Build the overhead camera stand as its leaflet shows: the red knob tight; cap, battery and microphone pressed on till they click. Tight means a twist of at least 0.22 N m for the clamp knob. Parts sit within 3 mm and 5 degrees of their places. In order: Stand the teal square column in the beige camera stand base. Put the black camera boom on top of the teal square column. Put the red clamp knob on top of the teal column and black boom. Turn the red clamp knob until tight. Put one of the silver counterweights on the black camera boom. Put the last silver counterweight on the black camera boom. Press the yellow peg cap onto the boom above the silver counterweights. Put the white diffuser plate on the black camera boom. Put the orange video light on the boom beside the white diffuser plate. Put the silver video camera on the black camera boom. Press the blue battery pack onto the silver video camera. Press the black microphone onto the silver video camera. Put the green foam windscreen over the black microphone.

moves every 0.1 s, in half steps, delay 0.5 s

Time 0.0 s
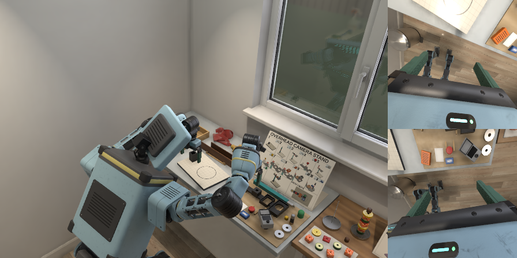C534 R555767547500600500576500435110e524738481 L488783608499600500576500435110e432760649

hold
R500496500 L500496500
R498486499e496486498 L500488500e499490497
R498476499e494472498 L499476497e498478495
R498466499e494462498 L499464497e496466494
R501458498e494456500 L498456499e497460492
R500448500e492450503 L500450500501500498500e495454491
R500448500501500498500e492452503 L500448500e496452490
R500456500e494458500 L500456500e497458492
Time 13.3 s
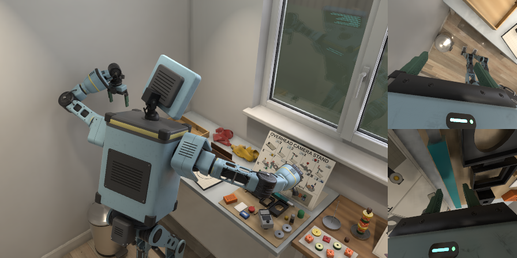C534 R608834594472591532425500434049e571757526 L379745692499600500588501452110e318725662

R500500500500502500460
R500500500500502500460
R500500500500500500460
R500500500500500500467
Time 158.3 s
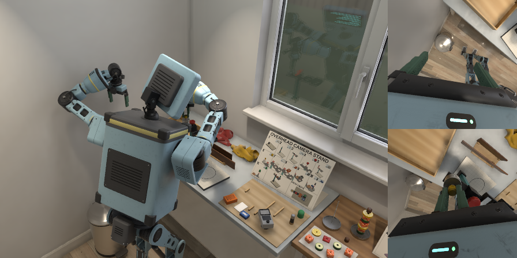C534 R481764686500600500599500489020e525718624 L379745692499600500588501452110e318724661

R500506500
R500506500
R500506500
R500508500
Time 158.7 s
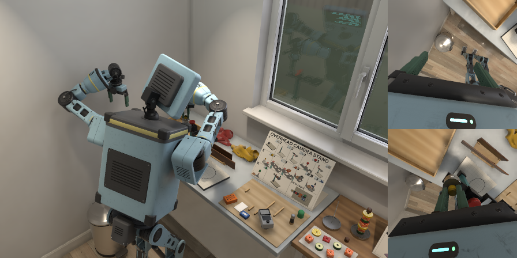C534 R481766686500600500599500489020e525719624 L379745692499600500588501452110e318724661

R500510500
R500512500
R500512500
R500514500
R500516500
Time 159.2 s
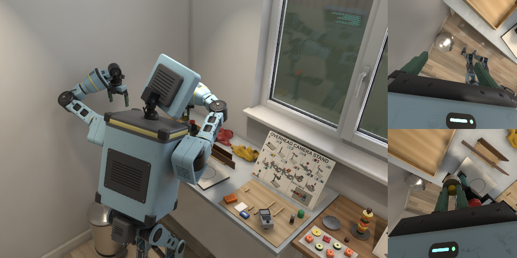C534 R481766686500600500599500489020e525719624 L379745692499600500588501452110e318724661

R500500500
hold
hold
hold
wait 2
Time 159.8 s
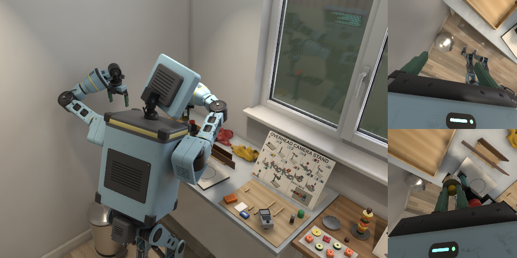C534 R481767686500600500599500489020e525719624 L379745692499600500588501452110e318724661

R500500500500500500514
R500500500500500500513
hold
hold
hold
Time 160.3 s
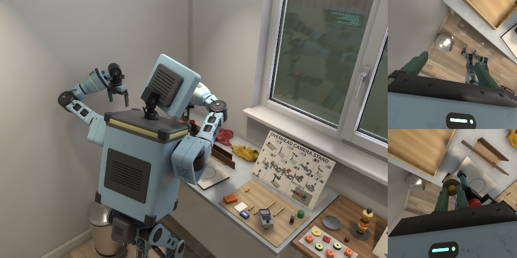C534 R481767686500600500599500489020e525719624 L379745692499600500588501452110e318724661

hold
R500484500
R502464497
R510444485
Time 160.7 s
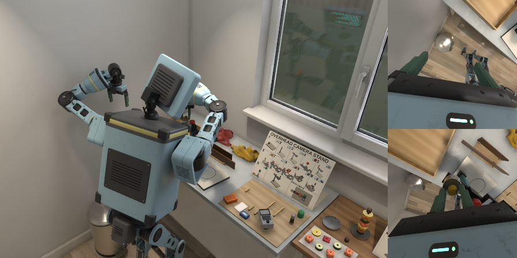C534 R481767686500600500599500489033e525719624 L379745692499600500588501452110e318724661

R520434470500496500500
R535442446500492500500
R547462428500492500540e572476452
R554478418500490500540e579486445
R556490415497488501540e579500441
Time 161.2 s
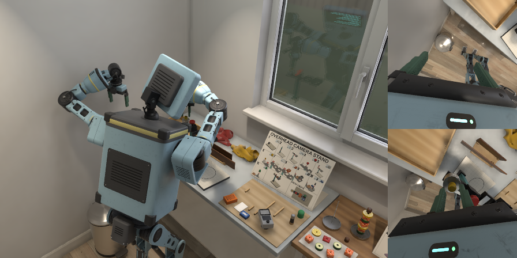C534 R481761686500600500599500489033e525718624 L379745692499600500588501452110e318724661

R556500415497488501539e577508437
R556508415499488502500e572510433
R556520415497486501500e571518428
R556526415497486501500e565524426
